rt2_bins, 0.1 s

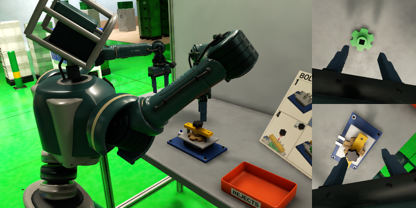R 391 -179 162, 0 0 -100, -70 -72 0, 73. L 562 245 113, 0 0 -100, -100 5 0, 62. Base. Camera -274 -760 555, 58 73 -37, 76 -64 -6

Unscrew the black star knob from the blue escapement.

0 129 130 128 128 128 115 92 128 128 128 128 128 128 111 128 128 128
